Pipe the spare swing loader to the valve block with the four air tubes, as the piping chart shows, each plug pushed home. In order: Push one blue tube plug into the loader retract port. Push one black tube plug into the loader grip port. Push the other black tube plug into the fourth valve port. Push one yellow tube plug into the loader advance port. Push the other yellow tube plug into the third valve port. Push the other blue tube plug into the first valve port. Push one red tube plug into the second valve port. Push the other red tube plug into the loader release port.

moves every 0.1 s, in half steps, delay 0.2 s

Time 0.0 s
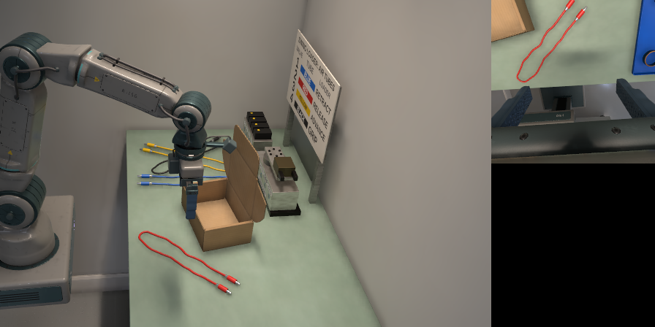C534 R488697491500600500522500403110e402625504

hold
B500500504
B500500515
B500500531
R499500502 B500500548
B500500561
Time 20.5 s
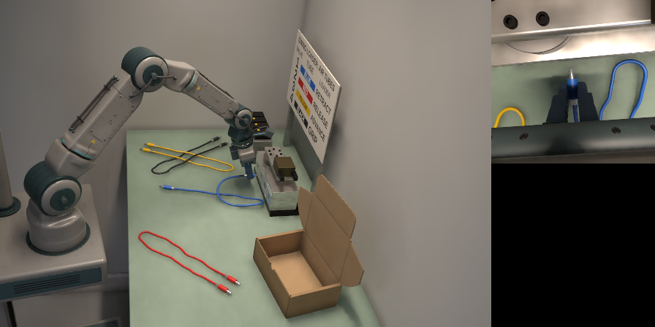C534 R532756603526596505520500402011e453652562

R518500503
R520500504
R522500504
R520502504
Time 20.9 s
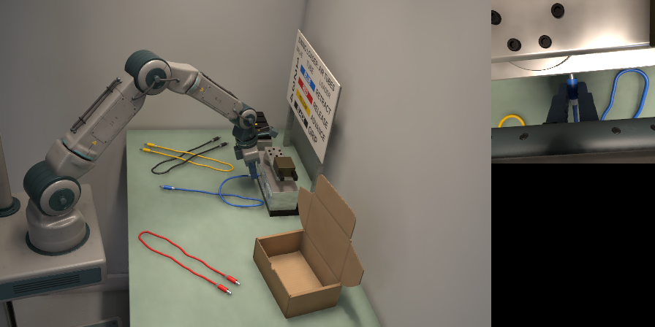C534 R535755604525597505519500402011e455653563

R522502504
R524502505
hold
hold
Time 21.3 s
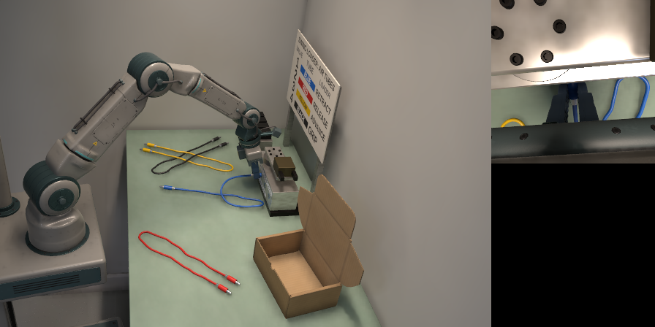C534 R536755604525597504519499402011e457655563

R504502501
R494502500
R492502500
hold
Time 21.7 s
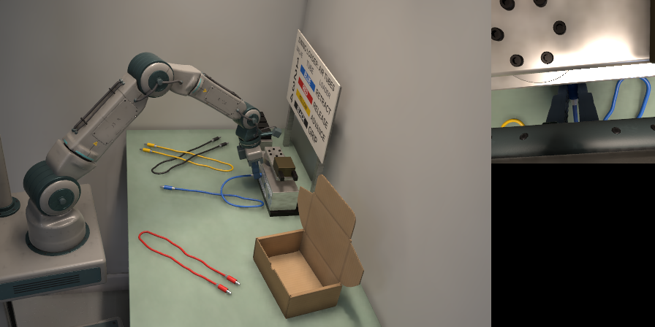C534 R536755604526596505519500402011e456654563

R494500498500500500500
hold
hold
R494500498499500502517
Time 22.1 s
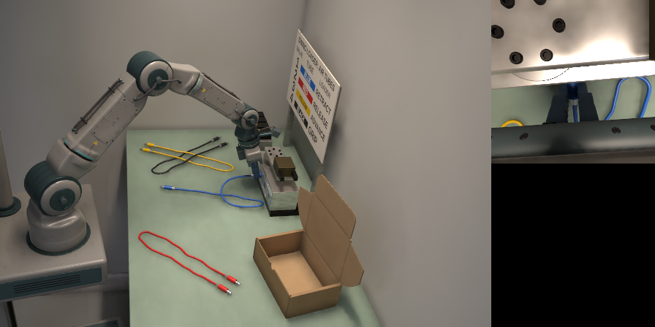C534 R536755604527596505520500402011e455654563

hold
hold
hold
R500496500
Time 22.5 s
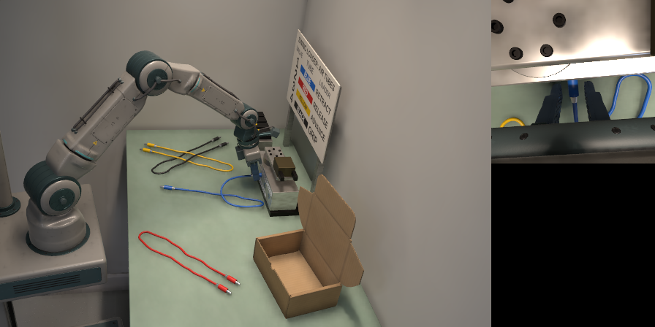C534 R535755604526596505520500402028e455653563

R495472503
R485446514501496498500
R467440547501488498500
R453452582500480500500
R448474606499474502500
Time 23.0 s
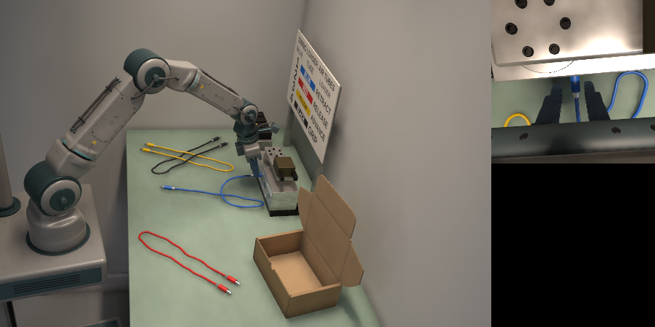C534 R533748606527596506521500402028e451650562

R448490614500470500500
R447502616500466500500
R447506616500464500500
R447506616499464502500
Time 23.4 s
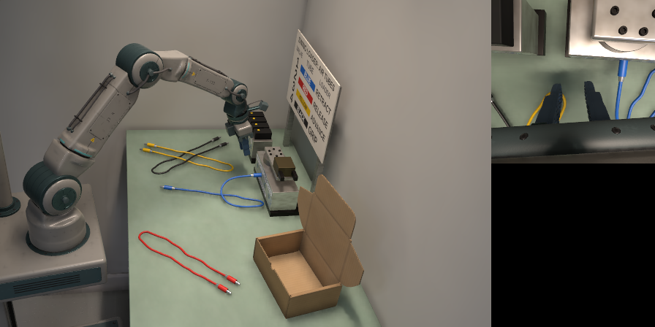C534 R523744627525596511540500408028e448652569

R448510614499466502500
R451524611500470500500
R456542600500474500500
R471550564502482501500
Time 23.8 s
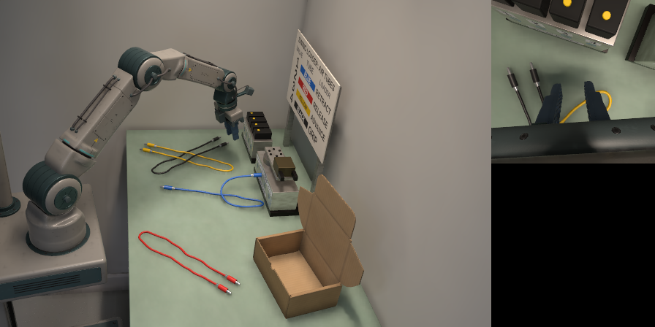C534 R512745651521597516561500421028e448661579

R488546528502490501500
R497526503
R498510499
hold
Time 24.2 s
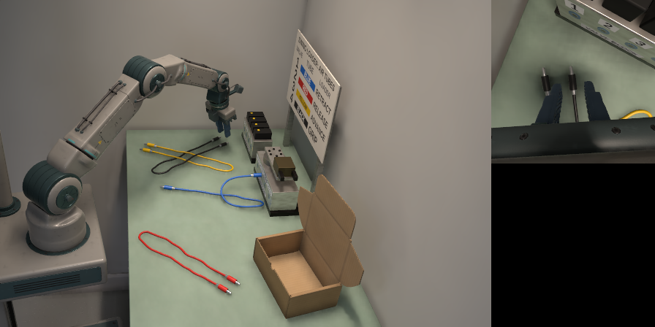C534 R507754662519597518570500428028e449667584

hold
R502512501
R501528502500498500500
R500544500
